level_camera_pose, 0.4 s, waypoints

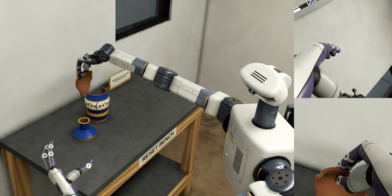R -315 777 1609, -32 95 3, -69 -25 68, 2, tips 15 36 124, 24 52 125, 6 54 125, -10 43 56, -22 42 51. L -209 686 854, 25 -38 89, 91 41 -7, 96, tips 16 22 117, 21 -116 118, 4 -117 119, -13 -117 116, -28 -114 95. Base. Camera 1879, 2 49 87, 100 -4 0
R421694652468595503431475568002t500500500i500500500m500500500r500500500l500500500 L448672463525462589591541493096t500500500i500500500m500500500r500500500l500500500 B500500500

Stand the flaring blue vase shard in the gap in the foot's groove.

R426704665466593511431467565000t504515495i498492497m500495498 Lt500501500i500501500
